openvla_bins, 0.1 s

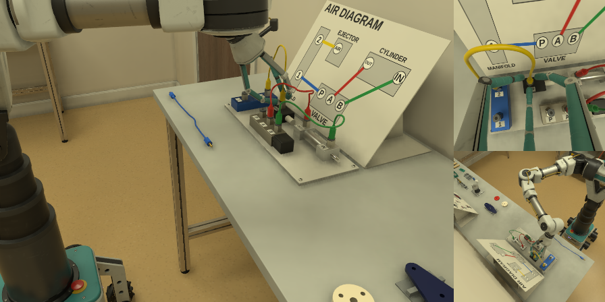R 142 -145 1050, 56 61 56, -19 75 -63, 27, tips 0 -19 199, 18 9 199, -18 10 199. Base. Camera 494, 0 -85 -52

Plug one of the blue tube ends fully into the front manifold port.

126 123 125 128 128 128 41 128 128 128 128 128 128 129 128 129 128 128 128
